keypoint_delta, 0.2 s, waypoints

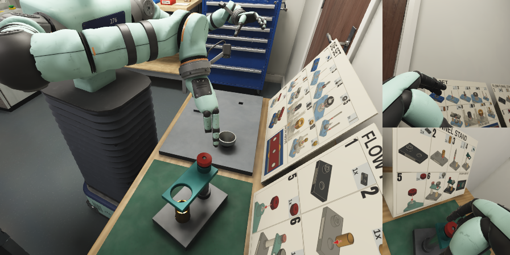R 42 310 376, 14 99 6, 12 4 -99, 52, tips 13 -5 105, 13 83 105, 5 36 62. L 209 241 857, -20 39 -90, -83 42 37, 81, tips 13 10 103, 18 -89 104, 3 -89 105. Camera 492, -1 63 77, 100 1 0

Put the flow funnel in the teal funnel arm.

R498519518511494509528496521t500500500i500500500m500500500 L500500500
